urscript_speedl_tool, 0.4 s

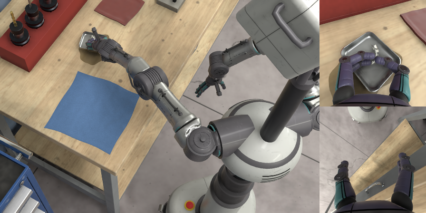R 255 1429 822, 0 100 0, -96 0 -29, 83, tips 0 -50 96, 8 49 97, -8 49 97. L -163 1415 1007, -41 62 66, 85 0 53, 2, tips 0 9 84, 8 -2 83, -8 -7 85. Camera 2334, 5 88 47, 100 -5 0

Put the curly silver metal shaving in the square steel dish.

speedl(in_tool([0.000, 0.000, 0.000, 0.00, 0.00, 0.00]), a=5) # right
rq_move(0) # right
set_thumb([0.000, 0.000, 0.000]) # right
set_index([0.000, 0.000, 0.000]) # right
set_middle([0.000, 0.000, 0.000]) # right
speedl(in_tool([0.000, 0.000, 0.000, 0.00, 0.00, 0.00]), a=5) # left
rq_move(247) # left
set_thumb([0.000, 0.009, 0.006]) # left
set_index([0.000, -0.002, 0.000]) # left
set_middle([0.000, -0.011, 0.005]) # left
